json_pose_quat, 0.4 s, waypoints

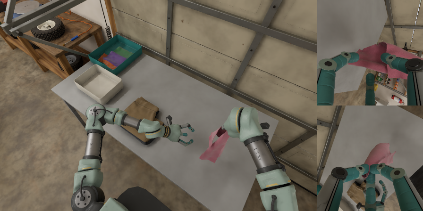R 605 -101 1270, 42 0 -91, -91 0 -42, 0, tips 0 -9 145, 6 3 144, -5 4 144. L 565 61 1063, 59 -59 -55, 69 1 73, 48, tips 0 32 146, 28 -16 147, -27 -16 147. Base. Camera 139 -50 1959, 45 33 -83, 59 -81 0
{"right": {"position": [0.605, -0.101, 1.270], "rotation": [0.152, -0.690, 0.690, -0.155], "gripper": 0.000, "thumb": [0.000, -0.009, 0.145], "index": [0.006, 0.003, 0.144], "middle": [-0.005, 0.004, 0.144]}, "left": {"position": [0.565, 0.061, 1.063], "rotation": [0.469, 0.702, 0.532, 0.064], "gripper": 0.048, "thumb": [0.000, 0.032, 0.146], "index": [0.028, -0.016, 0.147], "middle": [-0.027, -0.016, 0.147]}, "base": [0.000, 0.000, 0.000]}

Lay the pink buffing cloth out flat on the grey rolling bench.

{"right": {"thumb": [0.000, -0.004, 0.142], "index": [-0.001, -0.001, 0.140], "middle": [0.000, 0.000, 0.140]}, "left": {"position": [0.580, 0.037, 1.054], "rotation": [0.535, 0.689, 0.487, 0.044], "index": [0.028, -0.016, 0.146]}}
